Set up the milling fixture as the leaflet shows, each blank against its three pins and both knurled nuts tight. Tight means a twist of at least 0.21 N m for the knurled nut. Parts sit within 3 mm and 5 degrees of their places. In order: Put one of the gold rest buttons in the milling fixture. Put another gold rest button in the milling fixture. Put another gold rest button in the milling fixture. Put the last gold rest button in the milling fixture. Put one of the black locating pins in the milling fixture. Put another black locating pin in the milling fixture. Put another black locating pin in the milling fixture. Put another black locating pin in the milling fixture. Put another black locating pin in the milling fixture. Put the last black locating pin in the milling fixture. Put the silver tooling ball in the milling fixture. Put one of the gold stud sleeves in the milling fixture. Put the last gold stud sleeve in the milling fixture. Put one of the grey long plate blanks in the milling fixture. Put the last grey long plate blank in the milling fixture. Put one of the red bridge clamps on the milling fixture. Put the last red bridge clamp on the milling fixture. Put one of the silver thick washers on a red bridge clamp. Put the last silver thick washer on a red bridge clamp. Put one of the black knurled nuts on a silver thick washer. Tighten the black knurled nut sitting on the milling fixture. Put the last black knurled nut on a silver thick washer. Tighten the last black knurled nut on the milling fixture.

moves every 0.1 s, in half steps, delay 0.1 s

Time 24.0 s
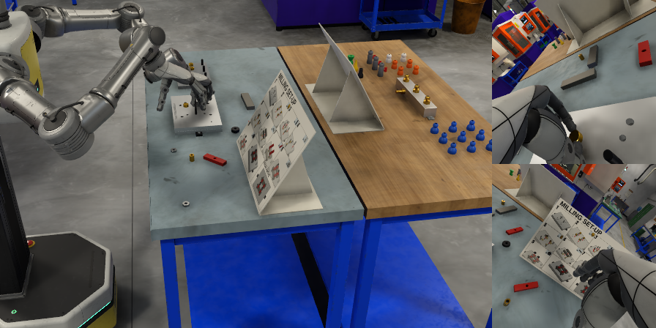C532 R451690634500600500599500517104t509490633i525612635m507613635r489613631e390670557 L458747747504600504423505437008t517467622i518432624m507452569r489454562e386682802

L496478501t500501500i500499500
L499454502t500503500i500497500
L499424502t499505500i499494500m500501503r500501503
L498400500m500500506r500501505e503446503
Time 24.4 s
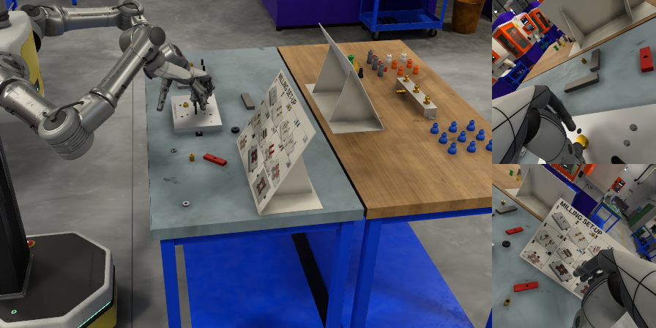C532 R451690634500600500599500517104t509490633i525612635m507613635r489613631e390670557 L458738747504600503423505437012t516469622i518429624m507453570r489454562e385678803

Re503500503 L498378500m500500507r500502507e503428503
L499364502m500500507e500420502
L499358504r500501504e498424500
L502354508m500500503e495420497
